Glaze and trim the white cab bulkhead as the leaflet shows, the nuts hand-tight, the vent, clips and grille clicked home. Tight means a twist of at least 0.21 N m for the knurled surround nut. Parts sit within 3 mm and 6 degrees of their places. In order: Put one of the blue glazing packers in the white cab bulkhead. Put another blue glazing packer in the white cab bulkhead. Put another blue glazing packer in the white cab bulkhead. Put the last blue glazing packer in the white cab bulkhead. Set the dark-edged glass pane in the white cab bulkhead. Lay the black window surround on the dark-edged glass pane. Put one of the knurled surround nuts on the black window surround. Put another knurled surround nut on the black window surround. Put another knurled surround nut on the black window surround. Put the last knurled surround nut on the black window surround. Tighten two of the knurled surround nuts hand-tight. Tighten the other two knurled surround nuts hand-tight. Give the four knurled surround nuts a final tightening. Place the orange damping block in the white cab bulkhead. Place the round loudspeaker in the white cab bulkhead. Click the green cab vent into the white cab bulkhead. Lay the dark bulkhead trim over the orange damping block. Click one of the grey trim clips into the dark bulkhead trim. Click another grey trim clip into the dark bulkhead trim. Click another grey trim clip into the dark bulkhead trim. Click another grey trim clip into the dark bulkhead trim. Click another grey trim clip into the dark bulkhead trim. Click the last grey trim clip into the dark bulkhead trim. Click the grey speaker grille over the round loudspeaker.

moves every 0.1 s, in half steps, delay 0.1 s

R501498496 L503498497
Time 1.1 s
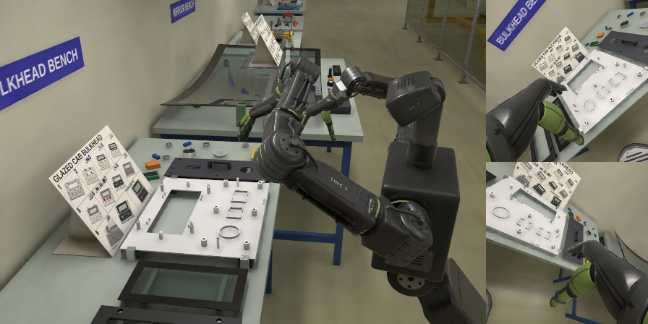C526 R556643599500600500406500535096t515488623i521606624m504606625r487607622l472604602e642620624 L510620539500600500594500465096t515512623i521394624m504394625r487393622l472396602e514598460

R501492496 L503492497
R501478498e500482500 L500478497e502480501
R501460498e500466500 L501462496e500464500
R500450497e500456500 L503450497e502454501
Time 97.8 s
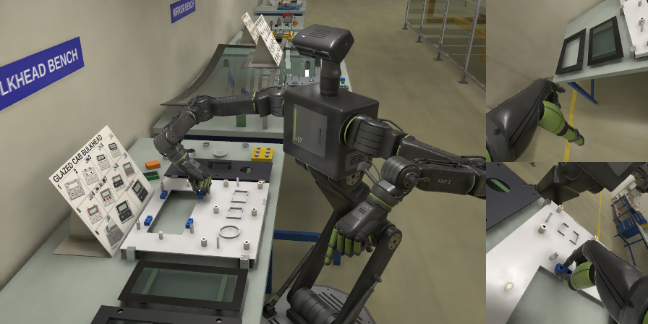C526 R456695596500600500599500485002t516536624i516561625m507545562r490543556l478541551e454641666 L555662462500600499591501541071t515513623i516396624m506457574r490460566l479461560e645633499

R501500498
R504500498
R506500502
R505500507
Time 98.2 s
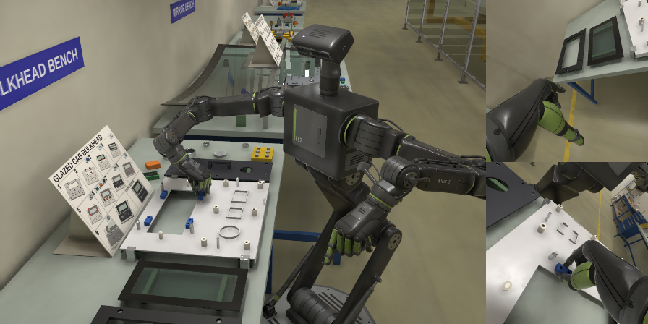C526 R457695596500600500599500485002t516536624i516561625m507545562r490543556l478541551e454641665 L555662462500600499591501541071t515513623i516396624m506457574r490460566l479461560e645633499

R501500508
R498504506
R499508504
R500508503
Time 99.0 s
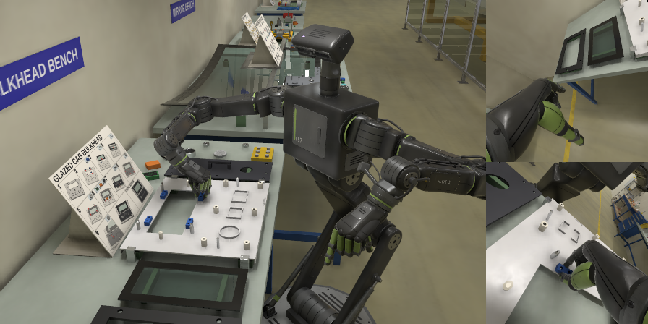C526 R456697596500600500599500485002t515536624i516561625m507545562r490543556l478541551e454642666 L555662462500600499591501541071t515513623i516396624m506457574r490460566l479461560e646633499

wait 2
R500498503
hold
Rt504515494i502484494
hold
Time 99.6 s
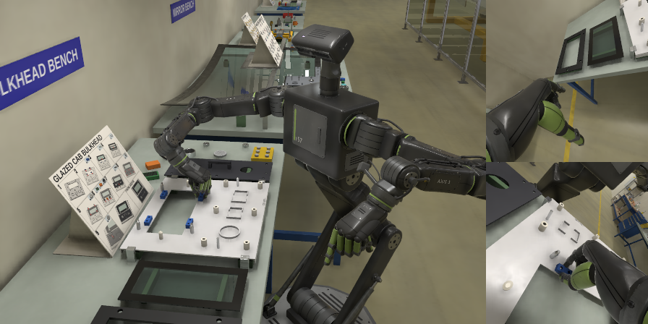C526 R456697596500600500599500485002t516536624i516561625m507545562r490543556l478541551e454642666 L555662462500600499591501540071t515513623i516396624m506457574r490460566l479461560e645633499

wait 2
R500498503
hold
Rt503514495i502485495 Lt500499500i500501500
Rt501507498i501493498 L491490513t500496501i500504501
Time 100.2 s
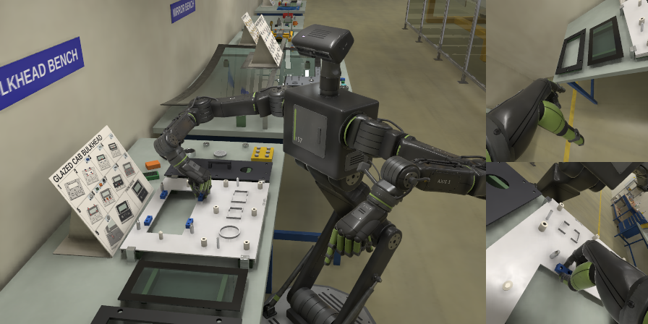C526 R457697596500600500599500485002t516536624i516561625m507545562r490543556l478541551e454642665 L555662462500600499591501541071t515512623i516396624m506457574r490460566l479461560e645633499

R502500504t500499500i500501500 L478480531t500486504i500511503m500500498r500500498l500499498
Rt500498500i500502500 L467480545502492501500t500499501i500497499m500500501r500500501l501500500
R499500504t500496500i500504500 L456488554507480504500m500500501r500500501l500500501
R500496503t500487500i500512500m500499503r500499502l500499501 L445494564510474506500l500500501
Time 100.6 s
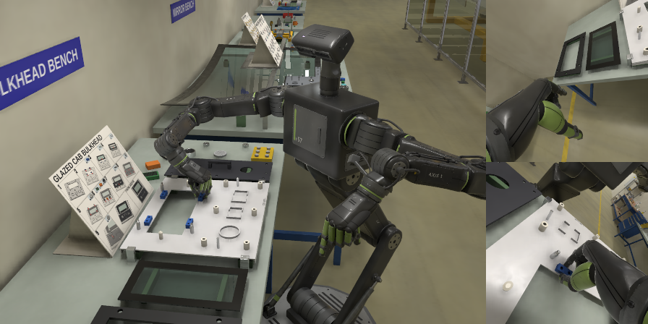C526 R457697596500600500599500485006t516533624i515563625m507545562r490543556l478541551e454642666 L550659469499600501589501545060t515505625i516403626m506457574r490460566l479461559e644632497

R502492501t500475500i500523500m500499504r500499504l500499503 L436496574510472506500
R502476501t500467500i500531500m500500506r501497505 L431498580510474506500
R502454501t500472500i500525500m500500506r500499506l501499505 L429498586510474506500
R490432494i500515499m500500506 L430498585509474508500
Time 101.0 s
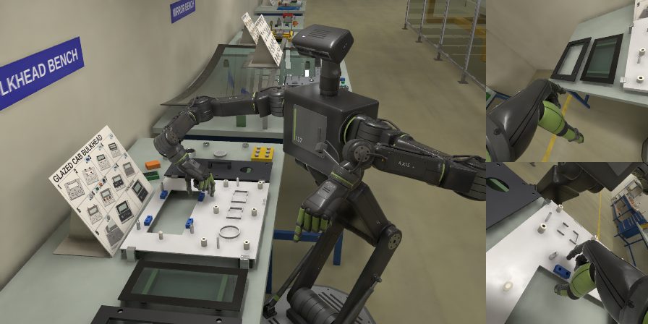C526 R457694596500600500599500485049t516504625i515592626m507544568r490540561l478540554e454641666 L535659485493599508579500562066t515509624i516400626m506457574r490460566l478461560e635628490

R473416485t500491499i500506499m500499505r500501503l500500503 L431498583509474508500e405472458
R470430482501510498500r500500502l500500502 L431498586509474508500e388464462
R475458483504524498500r500500502 L430496588508472509500e371460469
R478482489507532498500 L432496589508472509500
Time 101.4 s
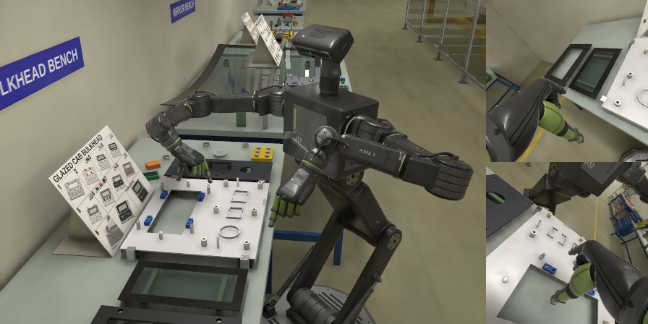C526 R451679593501600501598500480067t516491624i515603625m507543574r490541565l478540558e453636662 L520659503486598512565500576066t515509624i516400626m506457574r490460566l478461560e614622481

R481488492507536498500l501500501 L432496592508474509500
R479492490507538498500 L432496589506474511500
R476494488507538498500 L430496585506474511500e349470528
R472496484505536497500e496490489 L434502580506474511500
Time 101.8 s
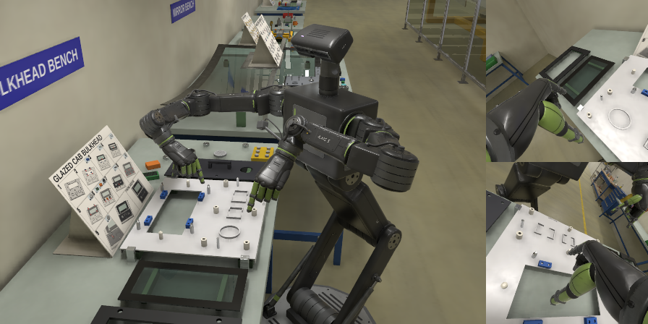C526 R446677590503600506589500454067t516491624i515603625m507543574r490541566l479540559e453635662 L504658522476596513549500587066t515509624i516400626m506457574r490460566l478461560e582615479

R467496480505536497500 L442512574506472511500
R467496477505536497500 L456540557503480508500
R469498478505536497500 L472572539502492504500
R467496477504538495500 L487586521
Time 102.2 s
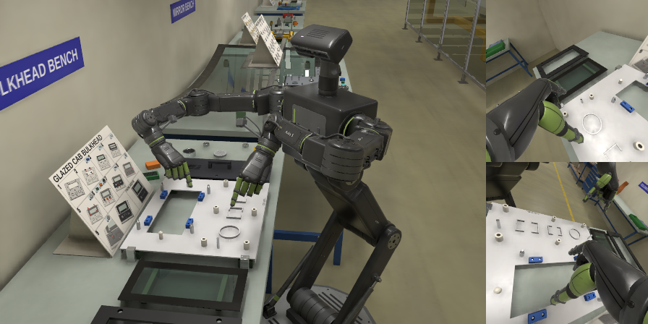C526 R439677586509599509573500431067t516491624i515603625m507543574r490541566l479540559e452633660 L491665537468594511534500594066t515510624i516400626m506457574r490460566l478461560e554613489

R467496477504538495500 L499580507e479544509
R467498477504536495500 L504554501
R466498478504536495500
R464498480504536495500 L503502500
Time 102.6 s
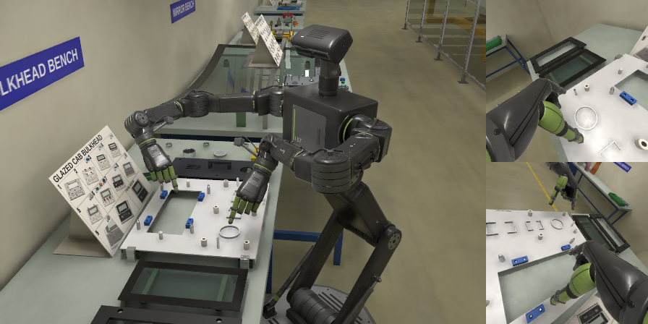C526 R431676581516598509551500414067t516491624i515603625m507543574r490541566l479540559e452633657 L490679538468594512533500594066t515509624i516400626m506457574r490460566l478461560e548623491

R464498480502536494500
R464498480502538494500
R464498480502538494500
R466496478501536493500e500496482
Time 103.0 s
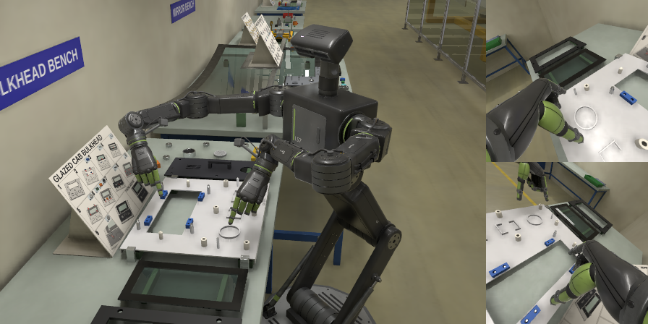C526 R423677577523597506524500403067t516491624i515603625m507543574r490541566l479540559e452633653 L490679538468594512533500594066t515510624i516400626m506457574r490460566l478461560e548623491

R464498477501536493500e501492480
R466498478500536494500
R467500480500538494500
R467500480500538494500
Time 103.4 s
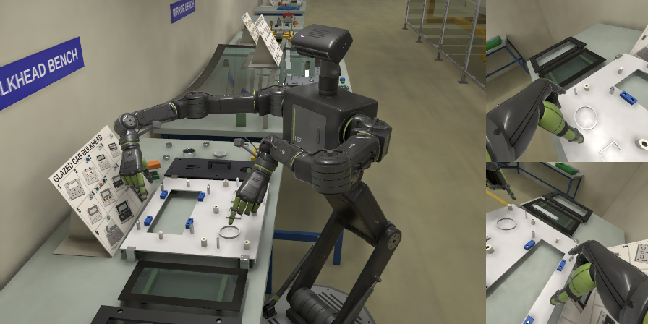C526 R415677572529596499497500400067t516491624i515603625m507543574r490541566l479540559e452632650 L490679538468594512533500594066t515509624i516400626m506457574r490460566l478461560e548623490

R467500480500536494500
R475504483498530496500
R484514488500522497500
R491514495498512499500
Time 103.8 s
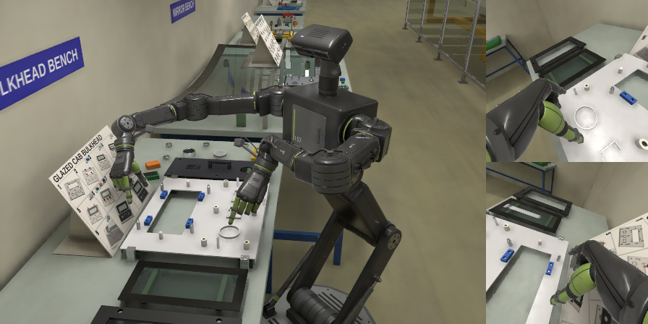C526 R408678567533594491472500404067t516491624i515603625m507543574r490541566l479540559e452633647 L490679538468594512533500594066t515510624i516400626m506457574r490460566l478461560e548623490

R498506499
hold
hold
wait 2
R507496498
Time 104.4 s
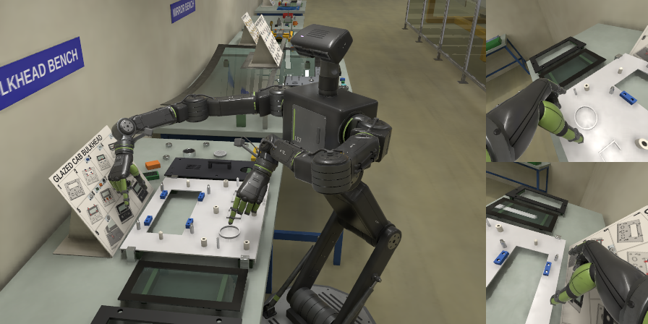C526 R407680567533594489469500405067t516491624i515603625m507543574r490541566l479540559e452634647 L490679538468594512533500594066t515510624i516400626m506457574r490460566l478461560e548623490

L504498498
hold
hold
hold
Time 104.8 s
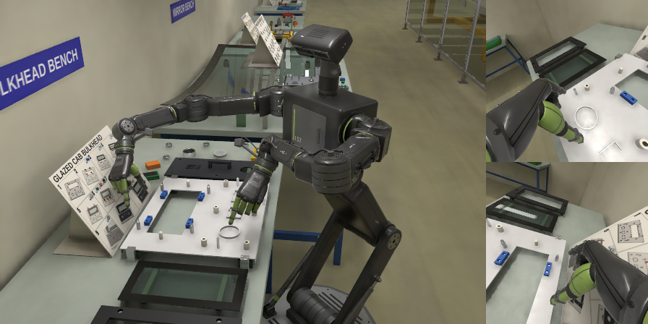C526 R407680567533594489469500405067t516491624i515603625m507543574r490541566l479540559e452634647 L490679538468594512533500594066t515510624i516400626m506457574r490460566l478461560e549623490

B503503503
B511511510
L501500496 B522521518
R503500487503500500500 B531531526
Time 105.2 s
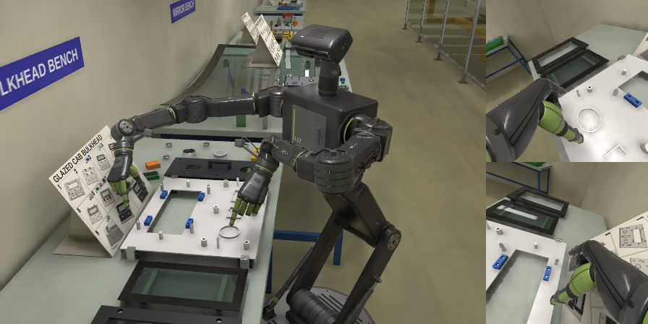C526 R408679561533594489471499404067t516491624i515603625m507543574r490541566l479540559e451634643 L491679534468594510532501595066t515510624i516400626m506457574r490460566l478461560e550623487

B537538532
B541542535
R503498500 B540540534
B536537532
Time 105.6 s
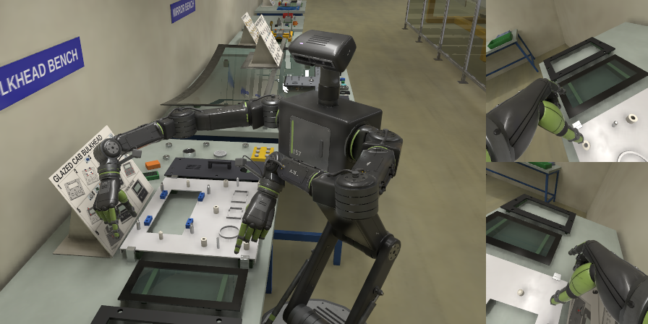C526 R409680519534594494481501402067t516491624i515603625m507543574r490541566l479540559e444634609 L494680501467594508522499598066t515509624i516400626m506457574r490460566l478461560e558623464

B529530526
B520521518
B510510509
hold
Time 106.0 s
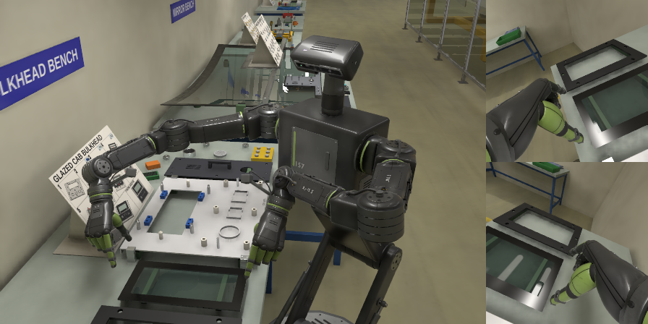C526 R413680492534594497488501401067t516491624i515603625m507543574r490541566l479540559e441634583 L500680480466594506515499599066t515509624i516400626m506457574r490460566l478461560e565623446

hold
hold
hold
hold
